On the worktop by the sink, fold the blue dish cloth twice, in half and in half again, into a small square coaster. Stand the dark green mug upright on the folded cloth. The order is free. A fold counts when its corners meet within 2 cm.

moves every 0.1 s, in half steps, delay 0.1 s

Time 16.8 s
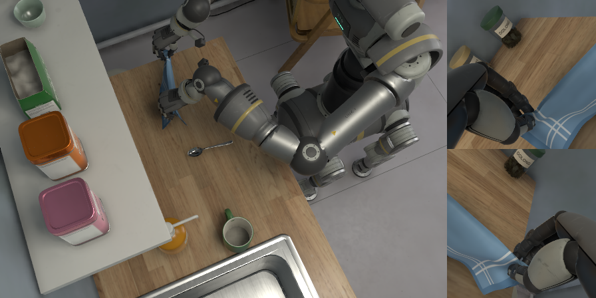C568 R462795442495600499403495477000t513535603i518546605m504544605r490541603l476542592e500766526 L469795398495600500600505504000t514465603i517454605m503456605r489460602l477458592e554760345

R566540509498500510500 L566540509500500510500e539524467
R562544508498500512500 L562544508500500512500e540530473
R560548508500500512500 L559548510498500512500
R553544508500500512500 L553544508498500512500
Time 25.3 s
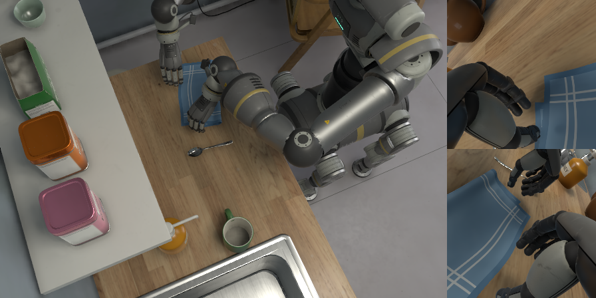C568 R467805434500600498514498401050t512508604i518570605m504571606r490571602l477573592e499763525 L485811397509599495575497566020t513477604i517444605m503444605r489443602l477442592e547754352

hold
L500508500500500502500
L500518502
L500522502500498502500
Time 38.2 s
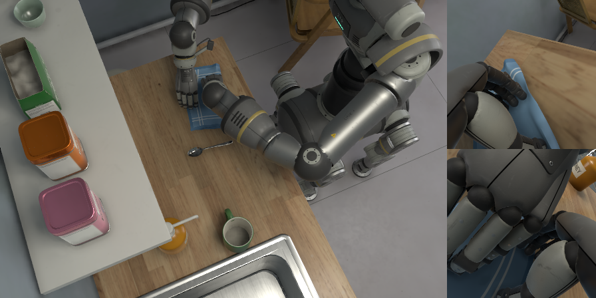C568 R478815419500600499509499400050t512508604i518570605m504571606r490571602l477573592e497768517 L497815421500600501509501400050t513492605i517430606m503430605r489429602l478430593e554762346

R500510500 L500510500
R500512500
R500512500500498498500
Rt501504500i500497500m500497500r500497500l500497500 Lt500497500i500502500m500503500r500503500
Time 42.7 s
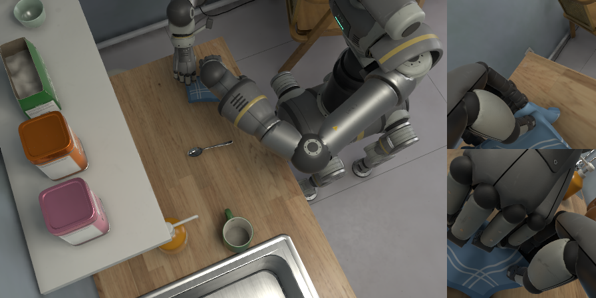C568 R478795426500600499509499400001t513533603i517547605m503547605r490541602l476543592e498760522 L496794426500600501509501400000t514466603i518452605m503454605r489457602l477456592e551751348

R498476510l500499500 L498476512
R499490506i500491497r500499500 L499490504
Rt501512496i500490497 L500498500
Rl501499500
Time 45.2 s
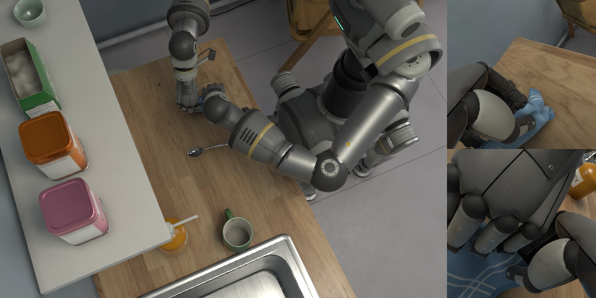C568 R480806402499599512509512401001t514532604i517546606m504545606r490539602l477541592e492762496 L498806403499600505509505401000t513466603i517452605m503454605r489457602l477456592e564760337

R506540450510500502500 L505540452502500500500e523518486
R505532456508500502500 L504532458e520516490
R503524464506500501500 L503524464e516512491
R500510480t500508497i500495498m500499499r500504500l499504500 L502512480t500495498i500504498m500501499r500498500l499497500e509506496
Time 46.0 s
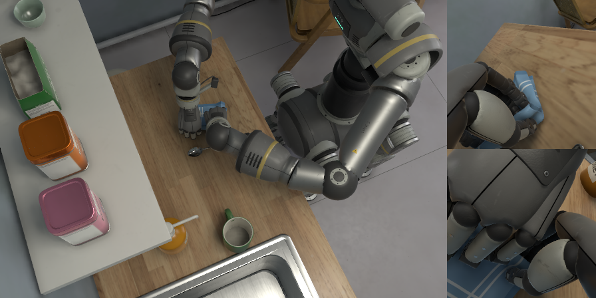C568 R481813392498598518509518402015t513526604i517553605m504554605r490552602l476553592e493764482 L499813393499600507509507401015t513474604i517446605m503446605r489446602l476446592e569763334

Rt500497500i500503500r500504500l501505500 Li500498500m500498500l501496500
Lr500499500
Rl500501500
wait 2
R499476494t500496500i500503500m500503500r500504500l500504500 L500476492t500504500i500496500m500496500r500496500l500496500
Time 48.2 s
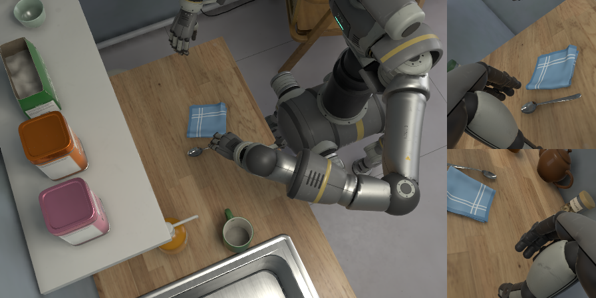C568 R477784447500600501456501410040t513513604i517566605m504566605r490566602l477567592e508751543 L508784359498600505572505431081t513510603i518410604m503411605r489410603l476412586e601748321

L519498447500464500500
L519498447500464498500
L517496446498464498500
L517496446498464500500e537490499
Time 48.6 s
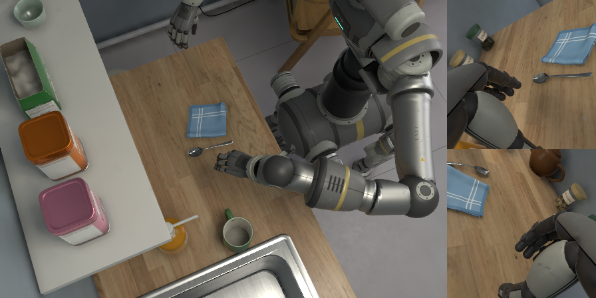C568 R477783449501600500453500412040t513513604i517566605m504566605r490566602l477567592e509751544 L512784347498600504588503453081t513510603i518410604m503411605r489410603l476412586e610747320

L517498446498464500500
L514498448498464498500
L510500449498464498500
L504502448498464500500
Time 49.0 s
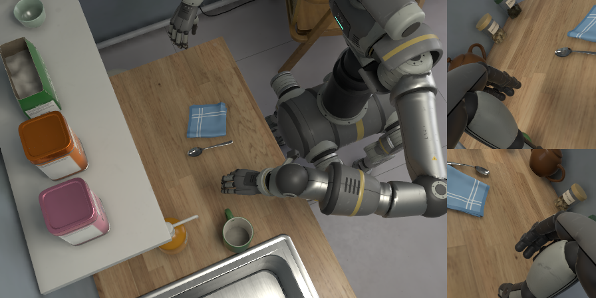C568 R477783449501600500454500411040t513513604i517566605m504566605r490566602l477567592e509751544 L515783335498600502598502479081t513510603i518410604m503411605r489410603l476412586e616746320

L500502447500464500500
L494504446500464498500
L487506442498464498500
L481506443498464498500
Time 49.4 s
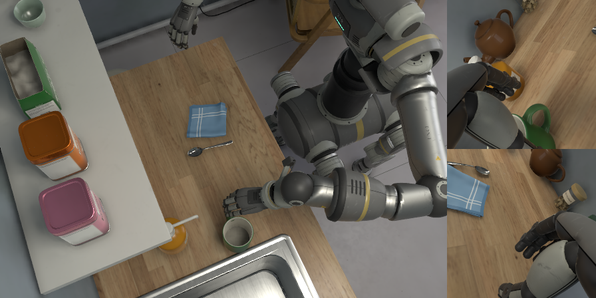C568 R477783449501600500454500411040t513513604i517566605m504566605r490566602l477567592e509751544 L515784324499600502600501506081t513510603i518410604m503411605r489410603l476412586e616746320

L478506445498464500500
L479506451498468500500
L481506460498472500500
L489504475
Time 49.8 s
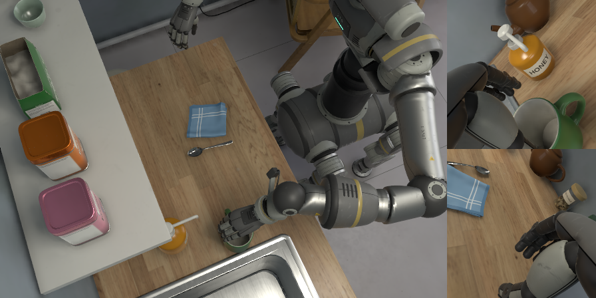C568 R477783449501600500454500411040t513513604i517566605m504566605r490566602l477567592e509751544 L510785312499600500595501530081t513510603i518410604m503411605r489410603l476412586e611747320

L496502491500494500500
hold
hold
hold
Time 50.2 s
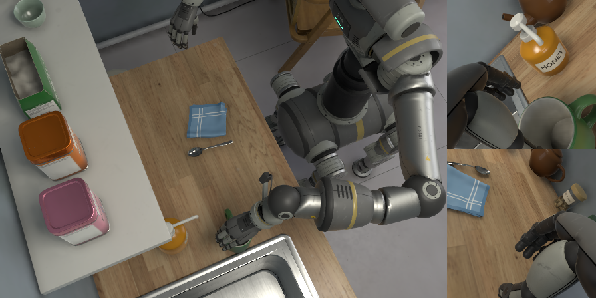C568 R476783449501600500454500411040t513513604i517566605m504566605r490566602l477567592e509751544 L509786310499600500594500535081t513510603i518410604m503411605r489410603l476412586e610747320

Lt500503499i500497499m500498499
Lt500510495i500489494m500492496r500496498l500499499
Lt500516490i500482488m500485491r500492495l500494496
Lt500516488i500484488m500484489r500484489l499488491
Lt499511490i500488490r500484488l498486488
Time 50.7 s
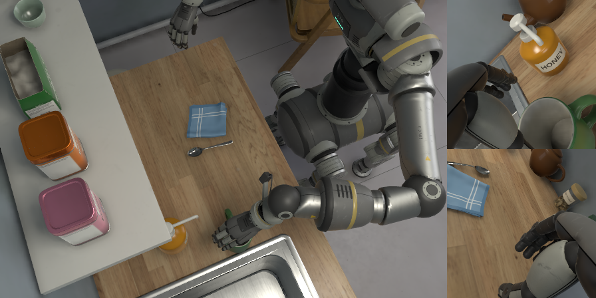C568 R476783449501600500454500411040t513513604i517566605m504566605r490566602l477567592e509751544 L509786310499600500594501535081t513525595i518395596m503397597r489401597l476407582e610747320

Li500493492m500492493l498488487
Lt500503498i500497497r500494495
Lt501501499l499496496
L500502502t501499501i500503502m500502502r500502502l501503503
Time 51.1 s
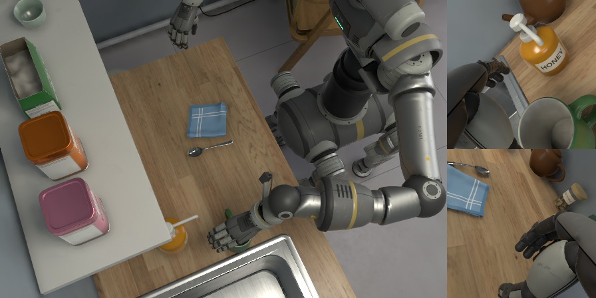C568 R476783449501600500454500411040t513513604i517566605m504566605r490566602l477567592e509751544 L509786310499600500594501535081t512531589i518389590m503389591r489390588l475396572e610747320

L501520504t500495504i500506505m500506505r500505504l501505505e500496500
L501540504498500498500i500506505m500507506r500505504l501503504
L502546502t500496503i500505504r500505504l501502503
L499544504t500498502i500506504m500505504r500505504l501502502
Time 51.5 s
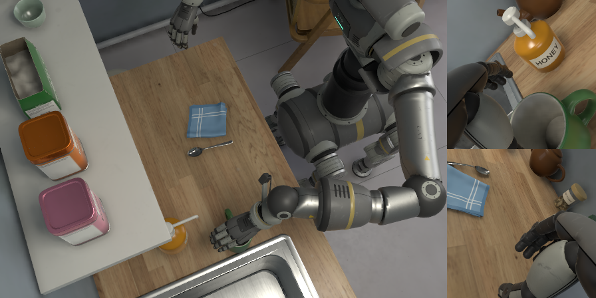C568 R476783449501600500454500411040t513513604i517566605m504566605r490566602l477567592e509751544 L510792311500600500594500535081t513526593i518396595m503396596r489395593l476400576e610747320

L500538502
L500534500t500498502
L500522500t500497502
Li500501501m500501500
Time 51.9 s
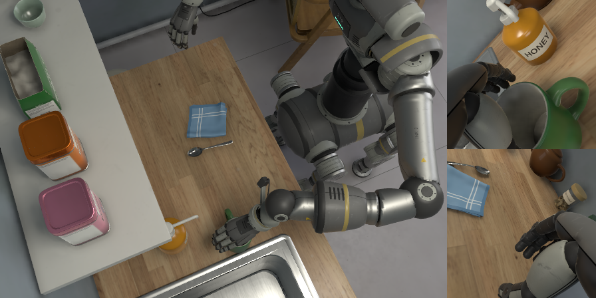C568 R476783449501600500454500411040t513513604i517566605m504566605r490566602l477567592e509751544 L509799311500600500594500535081t513524596i518400598m503399599r489399596l477404579e610749320

L500500500t500491504i500506503m500504501
Lt500498501i500501501m500501501r500502501l499500500
Lt500497502i500503502m500504503r500505503l499503502
Lt500496503i500505503m500506504r500509505l499506505
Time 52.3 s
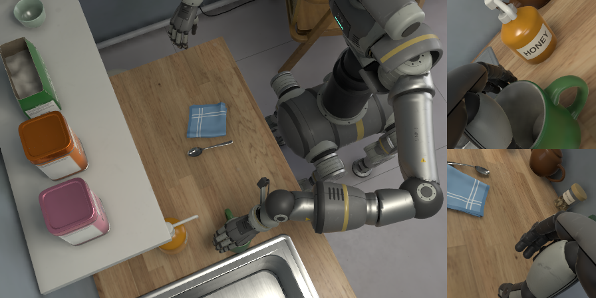C568 R476783449501600500454500411040t513513604i517566605m504566605r490566602l477567592e509751544 L509799311500600500594500535081t513519598i517403600m503402600r489401597l477406581e610749320

Lt500492505i500509505m500510505r500510505l500507505
Lt500491505i500510505m500511504r500511504l500507504
Li500511503m500511502r500511502l500508504
Lt500499500i500501500m500511500r500510501l500507504
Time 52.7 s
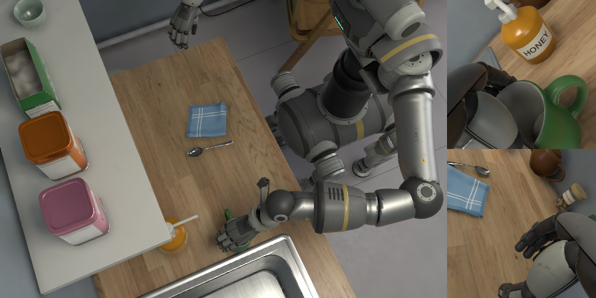C568 R477783449501600500454500411040t513513604i517566605m504566605r490566602l477567592e509751544 L509799311500600500594500535081t512512603i518412604m503415606r490414602l477416587e610749320

Li500498499m500510500r500509500l500503502
Lt500497501i500503501m500499500r500504500l500502501
Lt500482504i500513503m500502500l500503501
Lt501467504i500521503m500506500
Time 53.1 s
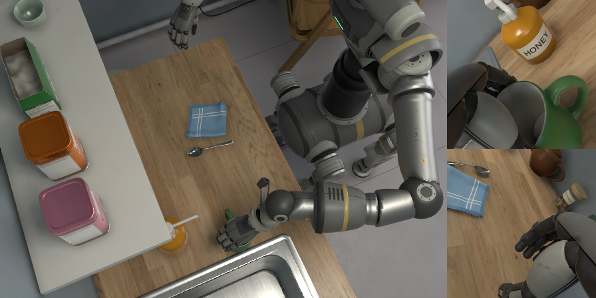C568 R477783449501600500454500411040t513513604i517566605m504566605r490566602l477567592e509751544 L509799311500600500594500535081t513510603i518415605m503418605r490422602l477420590e610749320

Lt501459502i499522502m500511500r500501500
Lm501512500r500507500
Lt500465501m501513500
Lr501508500
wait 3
L499476504
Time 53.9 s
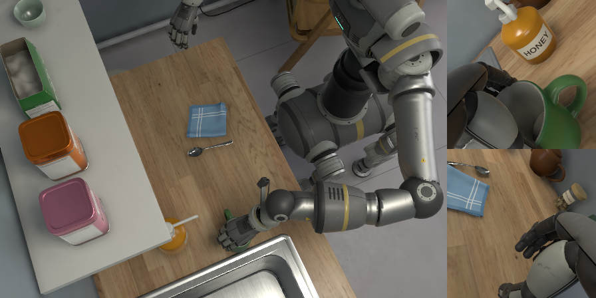C568 R477783449501600500454500411040t513513604i517566605m504566605r490566602l477567592e509751544 L509799311500600500594500535074t513505604i518418605m503418606r489422602l477421590e610749320

L497452514
L494442540
L494450570
L493470590
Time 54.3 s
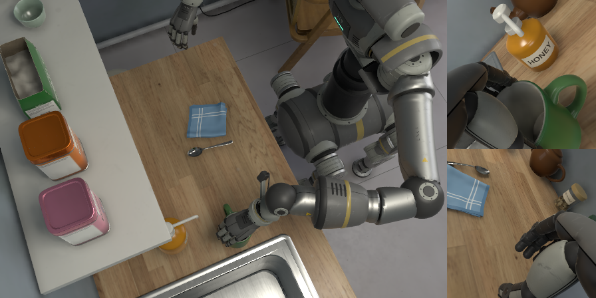C568 R477783449501600500454500411040t513513604i517566605m504566605r490566602l477567592e509751544 L509791317500600500594500535074t513505604i518418605m503418606r489422602l477421590e609747320

L489488600e477490502
L484498605502502500500t499467500m501513499e465490503
L480496604e452492505
L476498603e441494509
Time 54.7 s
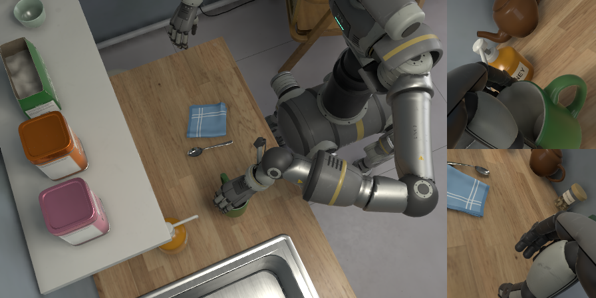C568 R477783449501600500454500411040t513513604i517566605m504566605r490566602l477567592e509751544 L506788339500600500594500535073t513504604i518418605m503418606r489422602l477421590e602745321

L470498602e432494513
L470496602e425494518
L470496600e422494524
L468496600e419492529
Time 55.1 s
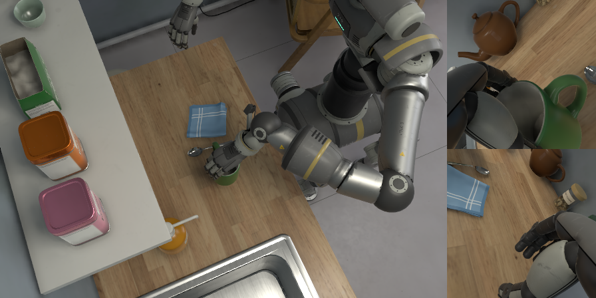C568 R477783449501600500454500411040t513513604i517566605m504566605r490566602l477567592e509751544 L500788361500600500594500535073t513504604i518418605m503419606r489422602l477421590e586744324

L470496600e418492535
L472496601e417494541
L471496598t498468501i498520502r501508500e419494547
L473502584e430496545
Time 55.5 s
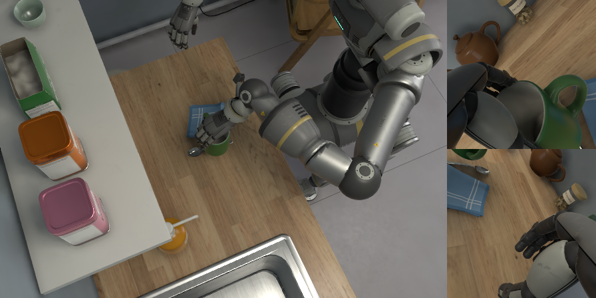C568 R476783449501600500454500411040t513513604i517566605m504566605r490566602l477567592e509751544 L494787382500600500594500535073t513504604i518418605m503419606r489422602l477421590e569743333

L480508570
L486516550
L489520537
L495526527
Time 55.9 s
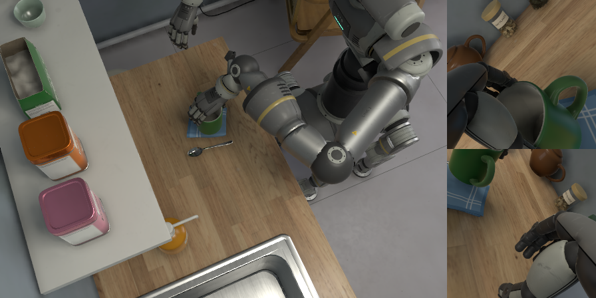C568 R476783449501600500454500411040t513513604i517566605m504566605r490566602l477567592e509751544 L489790396500600500594500535074t512505604i518418606m503419606r489423602l477421590e559744340

L496526522
L497516514
L499504504
hold
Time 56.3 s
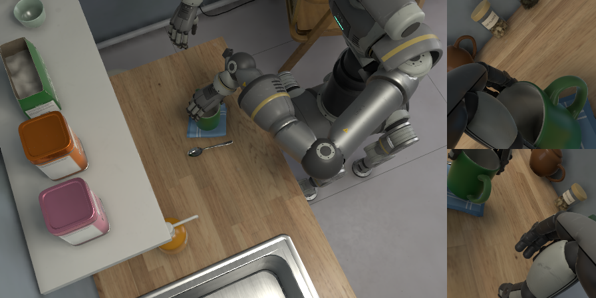C568 R476783449501600500454500411040t513513604i517566605m504566605r490566602l477567592e509751544 L489794400500600500594500535074t512505604i518418606m503419606r489423602l477421590e557746342

hold
hold
L500500500t501467501i499519502r502507500
L500502500500498500500
L500506500
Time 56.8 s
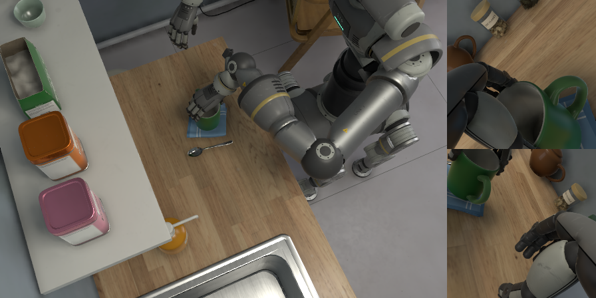C568 R476783449501600500454500411040t513513604i517566605m504566605r490566602l477567592e509751544 L489795400500600500594500535074t512505604i518418606m503419606r490423602l477421590e557747342

L500510500
L500510500
L500510500
L500510500
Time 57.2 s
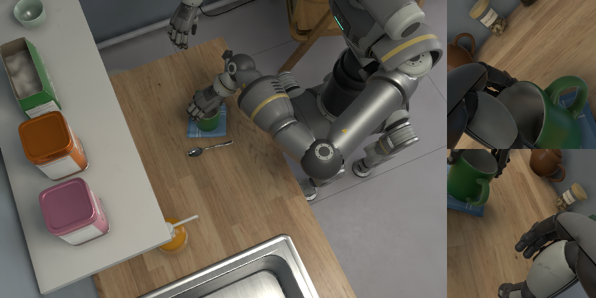C568 R476783449501600500454500411040t513513604i517566605m504566605r490566602l477567592e509751544 L489797400500600500594500535074t512505604i518418606m503419606r490423602l477421590e557748342

L500510500
L500508500
L500512500e498500502
L500498500
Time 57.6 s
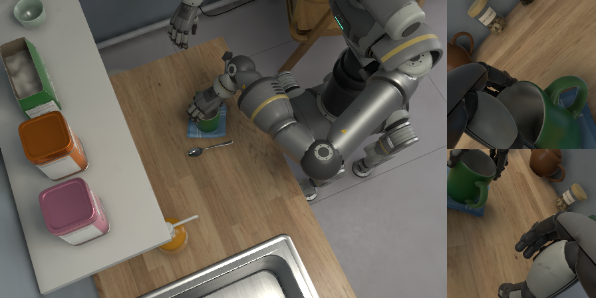C568 R477783449501600500454500411040t513513604i517566605m504566605r490566602l477567592e509751544 L489798400500600500594500535074t512505604i518418606m503419605r490423602l477421590e556748342

hold
hold
hold
Lt502468501i497519501m500512500r501507500
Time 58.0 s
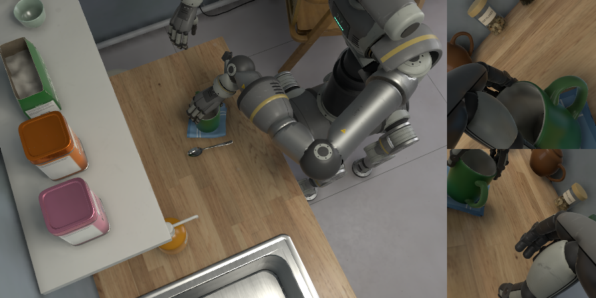C568 R476783449501600500454500411040t513513604i517566605m504566605r490566602l477567592e509751544 L489798400500600500594500535074t512505604i518418606m503419605r490423602l477421590e556748342

hold
L500502500t501474502i498515501m500510500r501506500
L500502500498500502500t499491502i500505501m501504500r500502500
L500498500t499500500i501499501m501500500r500499500
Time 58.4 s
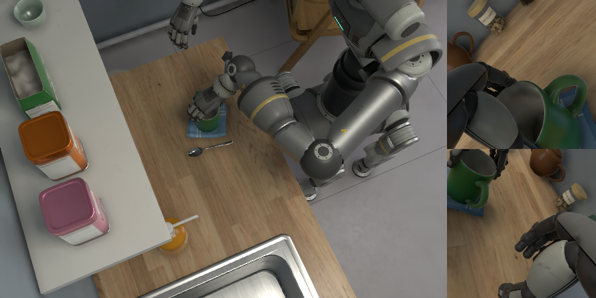C568 R477783449501600500454500411040t513513604i517566605m504566605r490566602l477567592e509751544 L489798400500600500594500535074t513505604i517418605m503419606r490423602l477421590e556748342

L500482500t499500500m501499500l500499500
L500460500t499499501i500501501m500499500r501499500l500498500
L500444500t499499501i500501501m500499500r501498500
L502440498t500501500i500498500m500497500r500497500l500498499
